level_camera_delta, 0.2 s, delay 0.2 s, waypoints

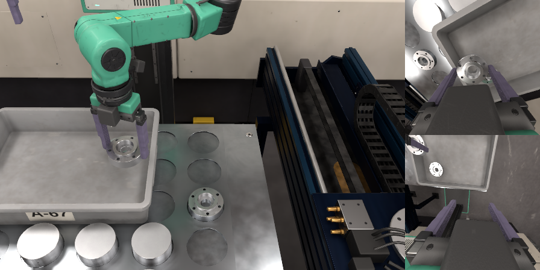R -402 321 658, 0 100 0, -100 0 -2, 80. L -148 529 508, 1 100 1, -95 0 30, 75. Camera 643, 2 69 72, 100 -2 0

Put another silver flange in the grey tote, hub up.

R499500500 L468516493499507500490
